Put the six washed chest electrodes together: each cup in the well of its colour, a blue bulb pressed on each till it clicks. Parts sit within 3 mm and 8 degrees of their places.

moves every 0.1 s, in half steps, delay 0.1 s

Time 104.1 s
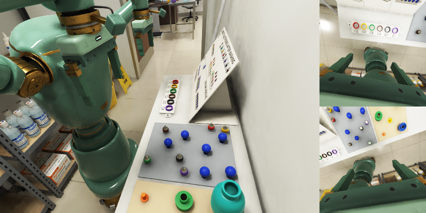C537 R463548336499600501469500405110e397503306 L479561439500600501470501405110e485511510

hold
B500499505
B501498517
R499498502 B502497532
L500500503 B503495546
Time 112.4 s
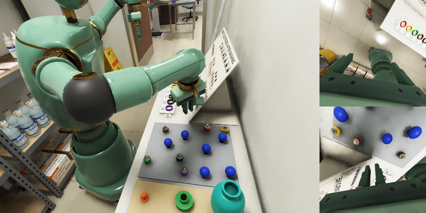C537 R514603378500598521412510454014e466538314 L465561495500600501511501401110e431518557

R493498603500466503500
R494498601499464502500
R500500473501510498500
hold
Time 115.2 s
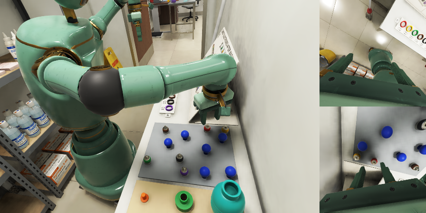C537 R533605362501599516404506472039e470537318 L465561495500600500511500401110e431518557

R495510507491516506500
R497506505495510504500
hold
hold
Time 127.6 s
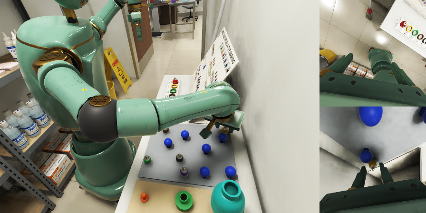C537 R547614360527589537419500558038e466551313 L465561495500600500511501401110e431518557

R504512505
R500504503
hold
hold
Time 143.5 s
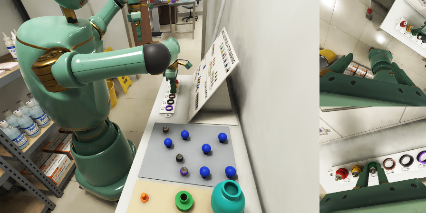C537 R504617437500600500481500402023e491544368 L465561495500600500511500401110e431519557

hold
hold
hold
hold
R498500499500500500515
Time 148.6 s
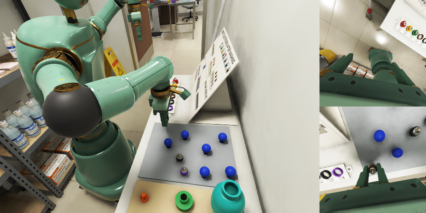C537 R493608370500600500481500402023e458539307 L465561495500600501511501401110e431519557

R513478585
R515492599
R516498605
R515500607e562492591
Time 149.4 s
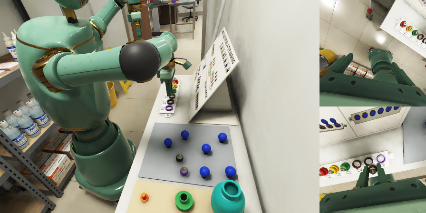C537 R499604413499600499481499402023e484534341 L465561495500600501511501401110e431518557

R510530569
R506538539
R504538515
R502524504
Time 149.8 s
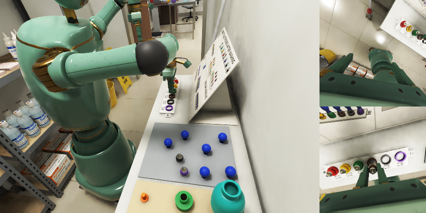C537 R501611425499600499481499402023e489538356 L465561495500600500511501401110e431519557

R500508500501500498500
hold
R498498499
hold
R498504499
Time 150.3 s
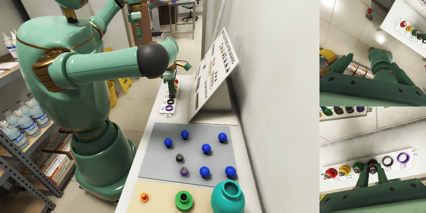C537 R502613426500600500481500402023e490540356 L465561495500600500511500401110e431519557

R498508499
R500510500
R500510500
R498510499
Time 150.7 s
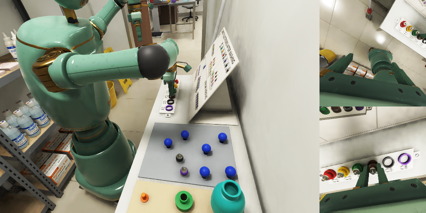C537 R502615426500600500481500402023e490541357 L465561495500600500511500401110e431519557

R498510499
R498510499
R500510500
hold
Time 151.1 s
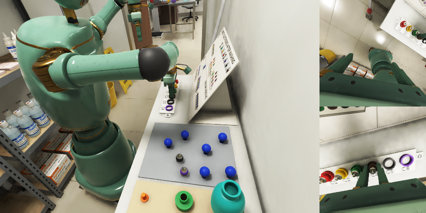C537 R502617426500600500481500402023e490543357 L465561495500600500511500401110e431519557

R500498500
hold
hold
hold
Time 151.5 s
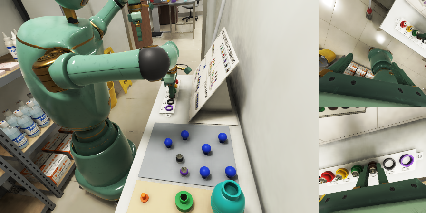C537 R502617426500600500481500402023e490543357 L465561495500600500511500401110e431519557

hold
hold
R498500499500500500514
R497500500500500500512
hold
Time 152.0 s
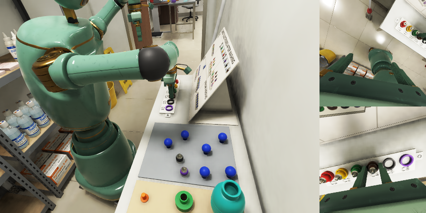C537 R502617426500600500481500402037e490543357 L465561495500600500511500401110e431519557

R500498500
R498484499
R500460497
R499446487
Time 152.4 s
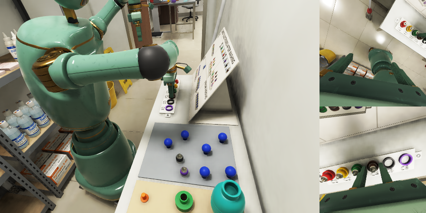C537 R501615426500600500481500402035e490542357 L465561495500600500511500401110e431519557

R499446470
R501458444500504500504
R501476417500506500500
R501490400499508502500
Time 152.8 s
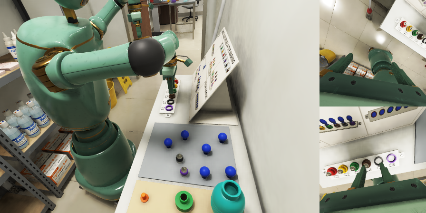C537 R502604416501600500479500402039e487535349 L465561495500600500511500401110e431519557

R501496392499510502500
R502498388500512500500
R502498388499512502500
R502498388499512502500
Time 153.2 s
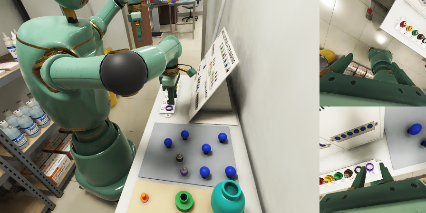C537 R502603393500600501471501404039e478534328 L465561495500600500511500401110e431519557

R502500388497512500500
R502500388498512499500
R502498388500514500500
R502498388499512502500
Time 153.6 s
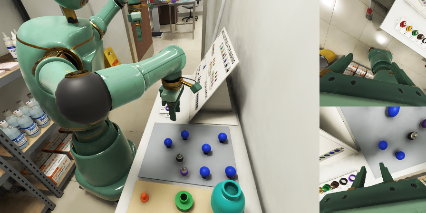C537 R502603368500600501463501407039e463536311 L465561495500600500511500401110e431519557

R502500388497512500500
R502502391497510500500
R502504398497508500500
R502510415497508500500
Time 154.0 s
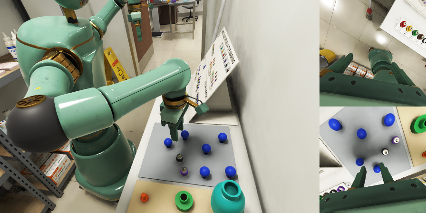C537 R503603344500600501455501410039e447540301 L465561495500600500511500401110e431519557

R502520440
R500520466
R500510486
hold
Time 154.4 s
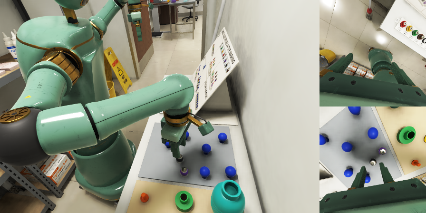C537 R503607333500600500453500412039e441543298 L465561495500600500511500401110e431519557

hold
R499516502
R499536502
R499542502
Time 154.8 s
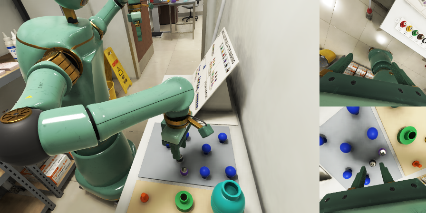C537 R503610333500600500453500412039e441544298 L465561495500600500511500401110e431519557

R499538502
R500528500
R500516500
hold
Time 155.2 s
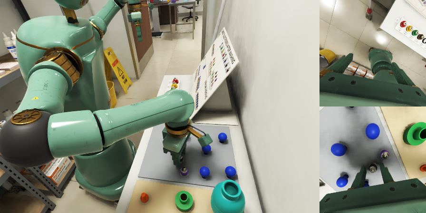C537 R503617333500600500453500412039e442545298 L465561495500600500511500401110e431519557

hold
R498498499500500500475
hold
hold
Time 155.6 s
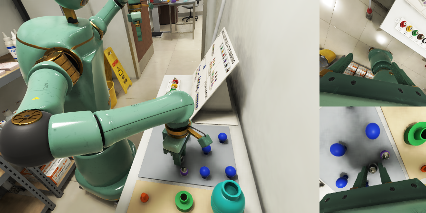C537 R503618333500600500453500412023e442545298 L465561495500600500511500401110e431519557

hold
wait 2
R499476502
R499452504
R497442518
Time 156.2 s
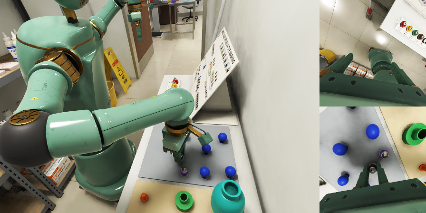C537 R503614334500600500453500412023e442545298 L465561495500600500511501401110e431519557

R497444535
R496460561500496500500e528474513
R495478583500492500500
R494490597500490500500
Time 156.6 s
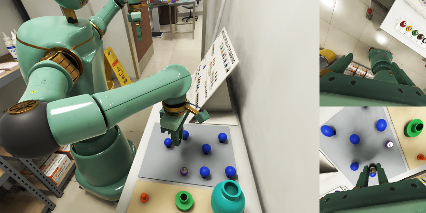C537 R502604344500600499455499411023e444541299 L465561495500600501511501401110e431519557

R494496604502490501500
R495498607503488500500
R495500607503486500500
R495500607503486500500
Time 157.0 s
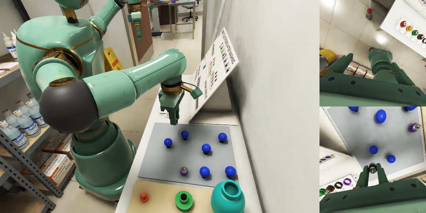C537 R501603366500600499463499407023e458537307 L465561495500600501511501401110e431519557

R492500607502486501500
R494500609502486501500
R495500607503488500500
R495502607501488498500
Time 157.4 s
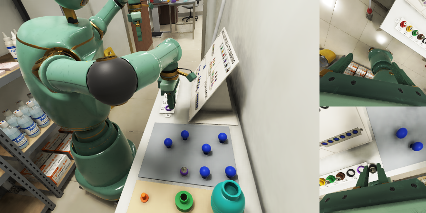C537 R500603390499600499472499404023e473535322 L465561495500600501511501401110e431519557

R493506603501488498500
R494516587503492500500
R497530566503494500500
R499536539
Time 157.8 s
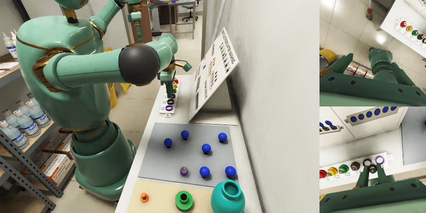C537 R499606410500600499479499402023e484535340 L465561495500600501511501401110e431519557

R500536517
R499524504
hold
hold
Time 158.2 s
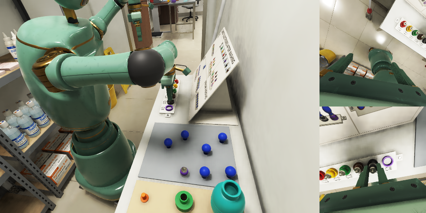C537 R499612414500600500480500402023e487540345 L465561495500600500511501401110e431519557

hold
R500502500
R500506500
R499510502
R499510502
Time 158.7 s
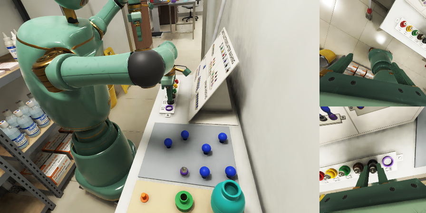C537 R499613414500600500480500402023e487540345 L465561495500600500511500401110e431519557

R500510500
R498510499
R498510499
R500510500
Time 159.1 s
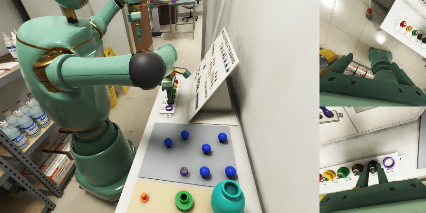C537 R499616414500600500480500402023e487542345 L465561495500600500511500401110e431519557

R500508500
R498498499
hold
hold
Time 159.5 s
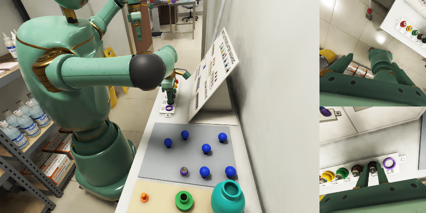C537 R499617414500600500480500402023e487542345 L465561495500600500511500401110e431519557

hold
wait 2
R500500500500500500514
R500500500500500500512
hold
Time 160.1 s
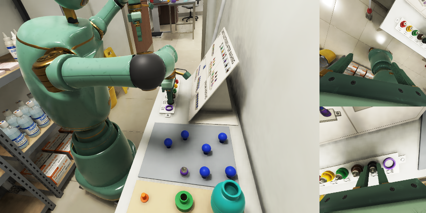C537 R499617414500600500480500402030e487542345 L465561495500600500511500401110e431519557

hold
R497494500
R498472499
R499450494
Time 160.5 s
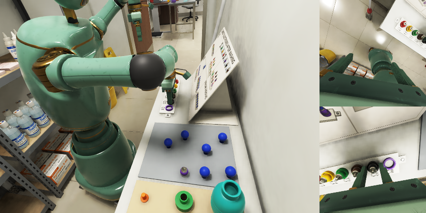C537 R499616414500600500480500402035e487542345 L465561495500600500511500401110e431519557

R501444478
R500452458500502500504
R504468429500504500500
R506484406499506502500
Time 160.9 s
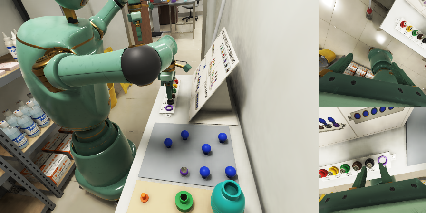C537 R500606409500600500480500402039e484536340 L465561495500600500511500401110e431519557

R507492394499510502500
R508498390500510500500
R508498390500510500500
R506500389499512502500
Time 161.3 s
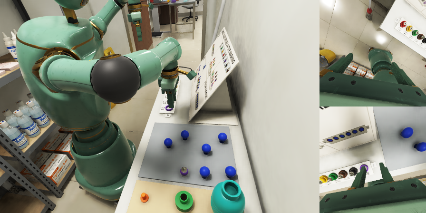C537 R501603387500600501474501404039e472535321 L465561495500600500511500401110e431519557

R507500387497514500500
R507498387497514500500
R507498387497512500500
R507500387498512499500
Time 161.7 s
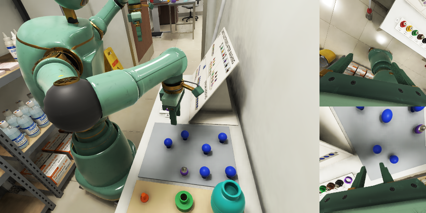C537 R503603363500600501465501406039e457538307 L465561495500600500511500401110e431519557

R509500388498512499500
R508500390499512502500
R507502394499510502500
R506508403497508500500
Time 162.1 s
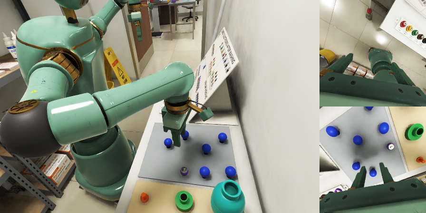C537 R504603338500600501456501410039e444542299 L465561495500600500511500401110e431519557

R505516427
R502522452497502500500
R502516477
R500504493498502499500
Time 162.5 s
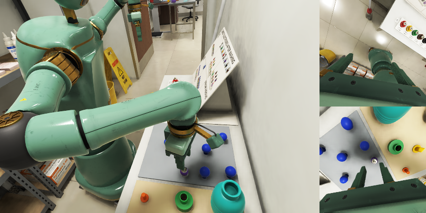C537 R505606322500600501453500412039e438545297 L465561495500600500511500401110e431519557

hold
hold
R500518500
R499536502
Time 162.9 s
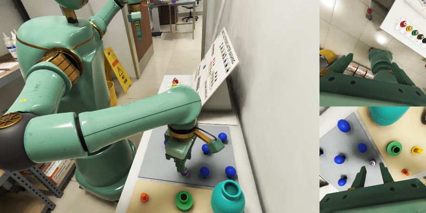C537 R505607321500600500452500412039e438545296 L465561495500600500511500401110e431519557

R499542502
R500538500
R500528500
R498516499
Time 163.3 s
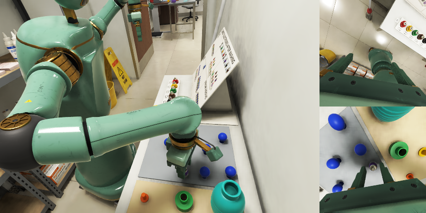C537 R505614321500600500452500412039e439546297 L465561495500600500511501401110e431519557

R497506500
hold
R500498500
R500498500500500500475
